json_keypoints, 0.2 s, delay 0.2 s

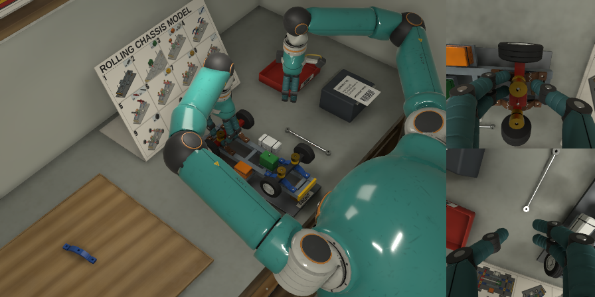R 483 -242 142, 0 0 -100, -53 85 0, 33, tips 0 -26 145, 12 24 146, -12 24 146. L 540 -16 104, 0 0 -100, 100 5 0, 28, tips 0 23 146, 12 -22 147, -12 -22 146. Base. Camera -257 808 1315, 46 -49 -74, -73 -68 -1
{"right": {"points": [483.3, -241.7, 262.3, 496.8, -263.9, 142.2, 468.8, -219.2, 142.4], "thumb": [0.0, -25.7, 145.4], "index": [11.5, 24.1, 146.3], "middle": [-11.5, 24.2, 146.3]}, "left": {"points": [539.8, -16.3, 223.9, 563.6, -14.7, 103.9, 516.0, -17.3, 103.9], "thumb": [0.0, 22.7, 145.6], "index": [11.5, -21.9, 146.7], "middle": [-11.5, -22.3, 146.3]}, "base": [0.0, 0.0, 0.000]}

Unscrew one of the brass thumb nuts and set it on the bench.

{"right": {"points": [483.3, -241.9, 262.6, 496.7, -263.9, 142.5, 469.0, -219.5, 142.7], "thumb": [0.0, -25.0, 145.2], "index": [11.5, 24.2, 146.3], "middle": [-11.5, 24.3, 146.3]}, "left": {"points": [539.9, -16.4, 223.9, 549.9, -15.5, 103.9, 529.9, -16.6, 103.9], "thumb": [0.0, -0.1, 135.6], "index": [11.5, -4.5, 140.2], "middle": [-11.5, -5.7, 140.8]}, "base": [-0.1, 0.1, 0.000]}
